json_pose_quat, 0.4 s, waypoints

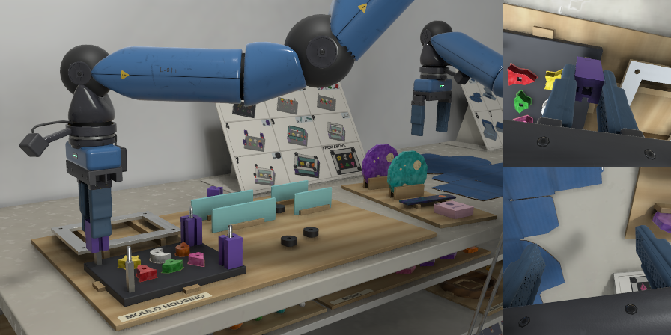R 485 -272 141, 0 0 -100, 0 100 0, 94. L 446 628 82, 0 0 -100, 100 -6 0, 25. Base. Camera -318 960 345, 76 -62 -21, -63 -77 1
{"right": {"position": [0.485, -0.272, 0.141], "rotation": [0.000, 0.000, -1.000, 0.000], "gripper": 0.094}, "left": {"position": [0.446, 0.628, 0.082], "rotation": [0.000, 0.728, 0.685, 0.002], "gripper": 0.025}, "base": [0.000, 0.000, 0.000]}

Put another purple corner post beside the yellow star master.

{"left": {"position": [0.446, 0.627, 0.061], "gripper": 0.000}}
